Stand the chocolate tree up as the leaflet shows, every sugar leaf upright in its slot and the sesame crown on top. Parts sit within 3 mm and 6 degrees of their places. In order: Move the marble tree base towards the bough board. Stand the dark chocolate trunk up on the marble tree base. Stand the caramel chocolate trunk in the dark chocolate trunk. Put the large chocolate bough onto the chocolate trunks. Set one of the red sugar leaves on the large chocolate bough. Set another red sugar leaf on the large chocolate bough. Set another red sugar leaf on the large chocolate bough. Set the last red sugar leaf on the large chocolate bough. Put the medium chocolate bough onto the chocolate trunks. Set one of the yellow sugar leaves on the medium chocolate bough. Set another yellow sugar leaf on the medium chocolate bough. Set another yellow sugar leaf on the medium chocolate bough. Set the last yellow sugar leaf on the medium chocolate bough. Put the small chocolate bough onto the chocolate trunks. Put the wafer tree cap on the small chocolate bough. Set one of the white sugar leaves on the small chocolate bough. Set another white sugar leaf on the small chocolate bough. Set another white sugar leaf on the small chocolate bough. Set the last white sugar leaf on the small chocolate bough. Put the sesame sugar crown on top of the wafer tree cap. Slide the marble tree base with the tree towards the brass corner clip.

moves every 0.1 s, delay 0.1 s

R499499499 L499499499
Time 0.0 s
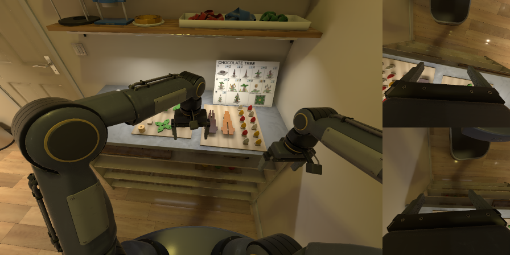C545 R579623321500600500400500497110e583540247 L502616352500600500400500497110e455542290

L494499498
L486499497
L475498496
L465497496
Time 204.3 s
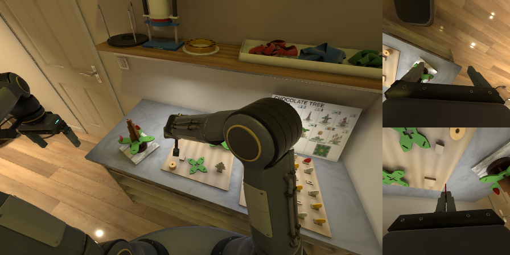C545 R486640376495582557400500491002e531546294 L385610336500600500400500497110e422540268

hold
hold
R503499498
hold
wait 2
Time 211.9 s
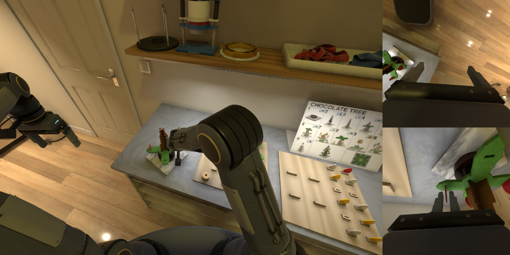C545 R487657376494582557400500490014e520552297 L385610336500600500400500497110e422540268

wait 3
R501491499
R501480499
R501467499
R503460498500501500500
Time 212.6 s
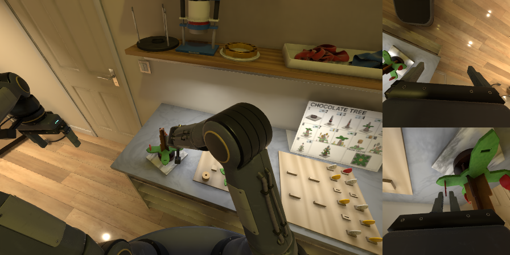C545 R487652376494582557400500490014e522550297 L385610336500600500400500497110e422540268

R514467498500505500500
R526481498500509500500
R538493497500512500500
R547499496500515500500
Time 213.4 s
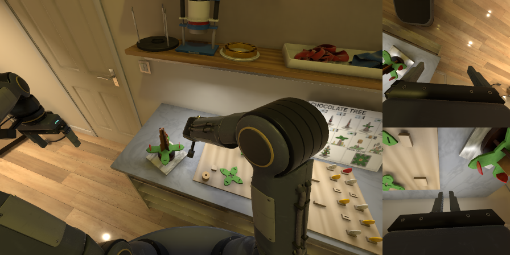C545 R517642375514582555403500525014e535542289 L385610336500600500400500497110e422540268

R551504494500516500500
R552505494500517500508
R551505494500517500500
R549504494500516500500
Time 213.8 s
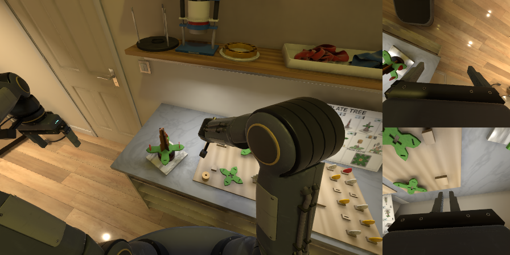C545 R535644373526582551410500544014e538541289 L385610336500600500400500497110e422540268

R551504494500516500500
R551505494500516499500
R551505493500516499500
R548504493500516500500
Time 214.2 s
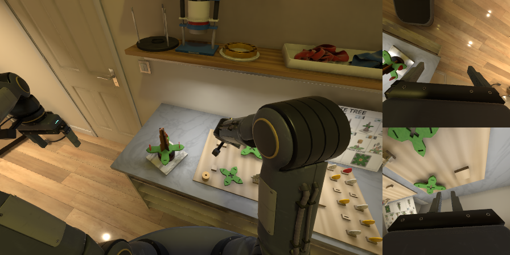C545 R559646370538582543425501566022e541542291 L385610336500600500400500497110e422540268

R548503493500516500500
R548504494500516500500
R547504495500516500500
R547504495500516500500
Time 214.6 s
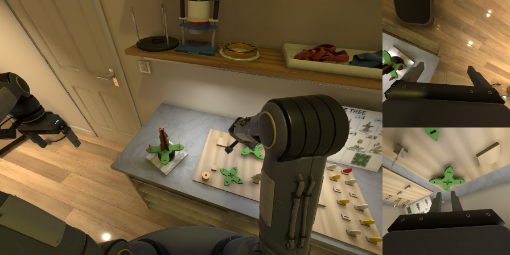C545 R577648368546582533441500581022e544543294 L385610336500600500400500497110e422540268

R546504495500516500500
R548505493500516500500e515508515
R548504493501516500500
R548504493501516500500
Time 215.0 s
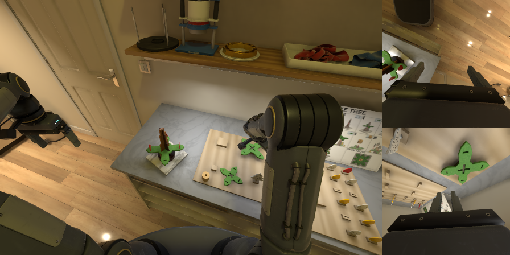C545 R599650366553582520464500593022e551546301 L385610336500600500400500497110e422540268

R547505494500516499500
R548505494500516499500
R548505494500516500500
R548504493500516500500
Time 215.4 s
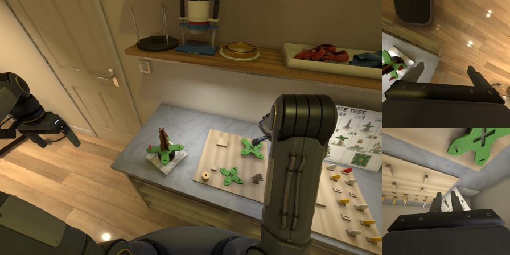C545 R617652364557582509484500599022e555550307 L385610336500600500400500497110e422540268

R546503493500515500500
R546503493500515500500
R547504494501516500500
R546505495501516500500
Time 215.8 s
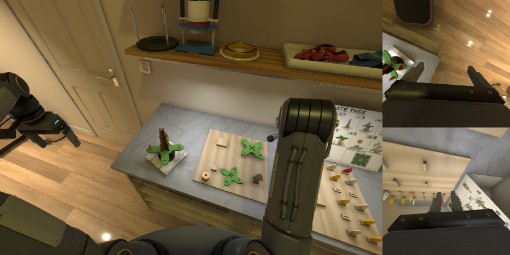C545 R639654362557582494511500599022e567559315 L385610336500600500400500497110e422540268

R547504494500516500500
R544504494500515500500
R533503495500511500500
R521501496500507499500
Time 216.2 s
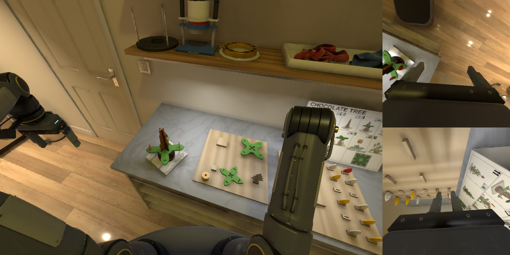C545 R657656360554582481532501595022e578570321 L384610336500600500400500497110e422540268

R509499498
hold
R500499499500500500500
R500499499
hold
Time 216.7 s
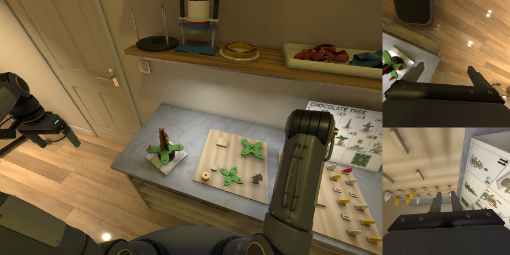C545 R659656360554582480534501594022e579571321 L385610336500600500400500497110e422540268

hold
hold
R499499499
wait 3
B499497500
B495487500
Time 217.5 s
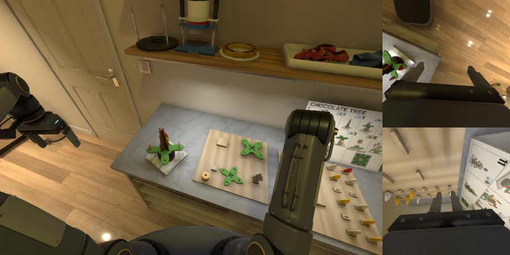C545 R659656360554582480534501594022e580571321 L385610336500600500400500497110e422540268

B491473501
B486460501
B483450501
B481445500
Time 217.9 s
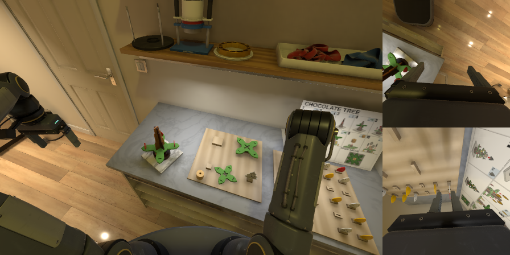C545 R660656359554582480534501594022e583571320 L385610336500600500400500497110e426540266

B481444501
B482448501
B484455501
B488467500
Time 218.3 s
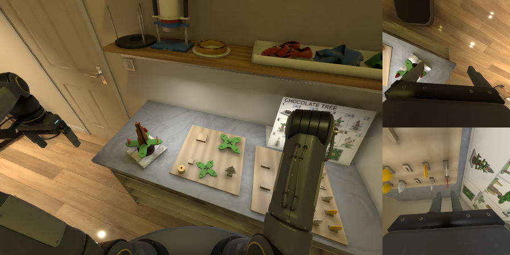C545 R659656360554582480534501594022e579571322 L384610336500600500400500497110e421540268

B493481500
hold
hold
hold
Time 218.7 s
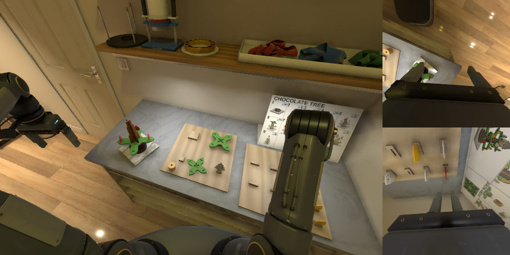C545 R658656360554582480534501594022e578571322 L384610337500600500400500497110e421540269

hold
hold
hold
R499499499
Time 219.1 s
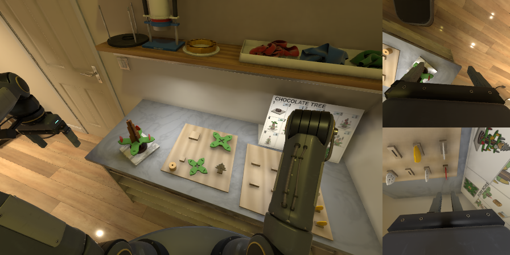C545 R659656360554582480534501594022e579571321 L384610336500600500400500497110e422540268

hold
hold
hold
R501508499
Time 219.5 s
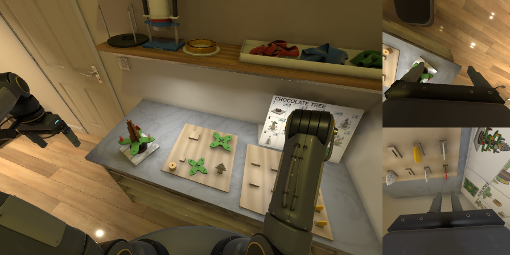C545 R659656360554582480534501594022e579571321 L385610336500600500400500497110e422540268

R503516500
R503520500
R503517501
R501510500
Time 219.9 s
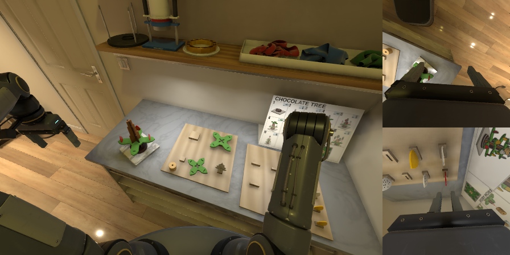C545 R660664360554582480534501594022e580576324 L384610336500600500400500497110e422540268

hold
hold
hold
hold
R500502500501500501500
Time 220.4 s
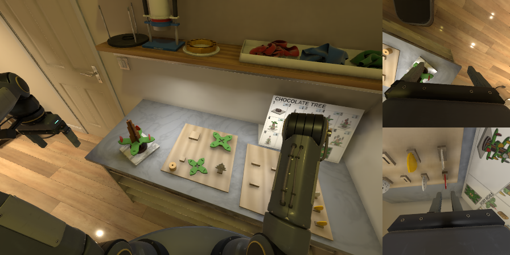C545 R660664360554582480534501594022e581576324 L385610336500600500400500497110e422540268

R500504500
R500505499
R499505499
R499505499
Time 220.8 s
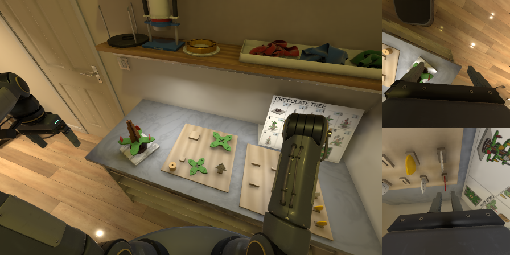C545 R660667360553583481534500594022e581577325 L385610336500600500400500497110e422540268

R500505499
R500505499
R500505499
R500505499
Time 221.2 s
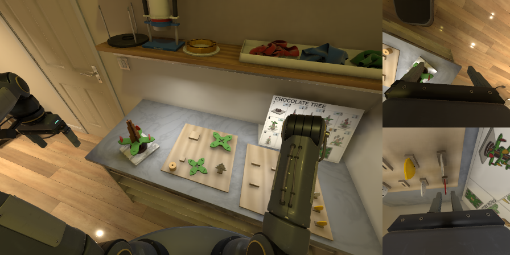C545 R660669360553583480534500594022e581578325 L385610336500600500400500497110e422540268

R500505499
R500505499
R500505499
R500505499
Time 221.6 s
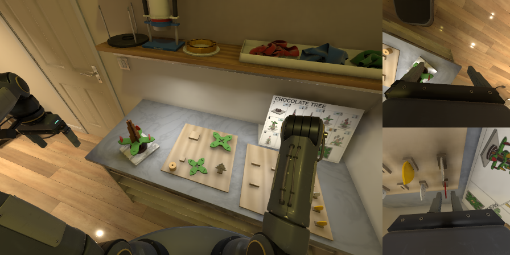C545 R660671360553583481534500594022e581580326 L385610336500600500400500497110e422540268

R500505499
R500504499
hold
hold
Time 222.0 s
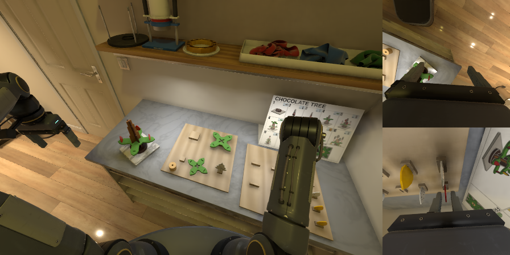C545 R660674360553583480534500594022e582581327 L385610336500600500400500497110e422540268

hold
R500499499500499500497
R500499498500499500496
R499500498501500500508
R499499499501500500497
R500499500500500500500
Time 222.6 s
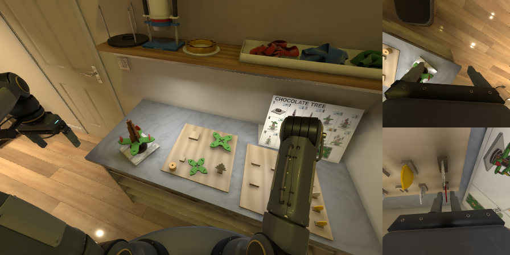C545 R660674360553583481534500594018e582581326 L385610336500600500400500497110e422540268

hold
hold
R500499499500500500497
hold
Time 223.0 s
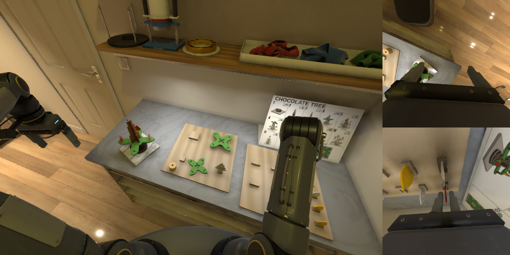C545 R660674360553583481534500594012e582581326 L385610336500600500400500497110e422540268

hold
R500499499500500500497
hold
R500499499500500500497
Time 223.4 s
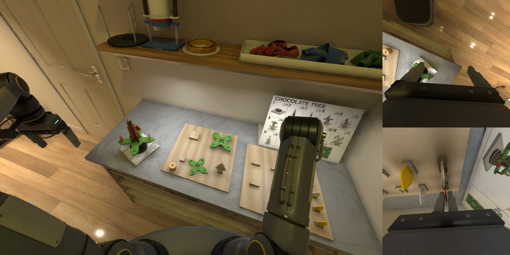C545 R660674360553583481534500594008e582581326 L385610336500600500400500497110e422540268

hold
hold
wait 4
R500498498
R500496498
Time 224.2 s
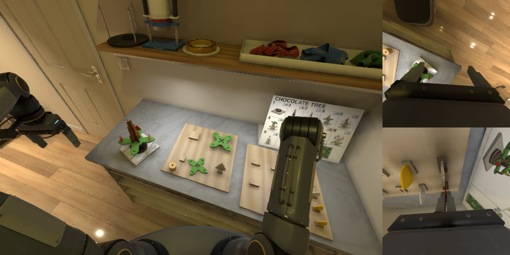C545 R660674360553583481534500594002e582581326 L385610336500600500400500497110e422540268

R499494499
R499494499
R499494499
R500493499
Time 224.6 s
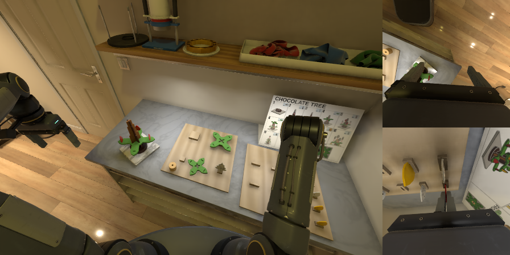C545 R660672360553583481534500594002e581580326 L385610336500600500400500497110e422540268

R500493500
R500493500
R499493499
R500494499
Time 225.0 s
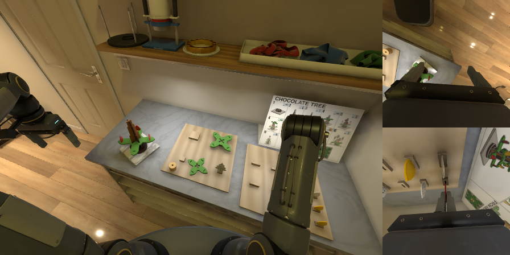C545 R660669360553583481534500594002e581578325 L385610336500600500400500497110e422540268

R500495499
hold
hold
hold
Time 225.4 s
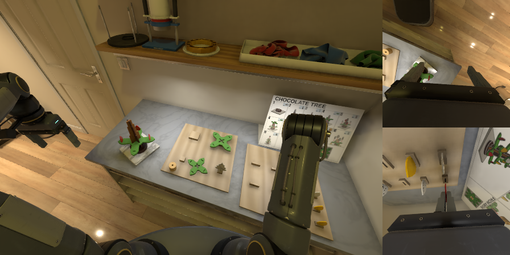C545 R660667360553583481534500594002e581577325 L385610336500600500400500497110e422540268

hold
R493494498501499500500
R484489496501498500500
R473482494500497500500
R465476493499496500500
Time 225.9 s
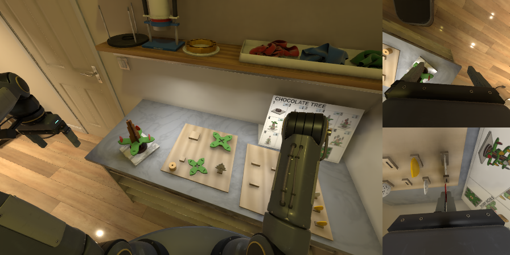C545 R655665359553583483532500595002e576571322 L384610336500600500400500497110e422540268

R463474492500495500500
R462475492500495500500
R461475492500495500500
R462477493500495500500
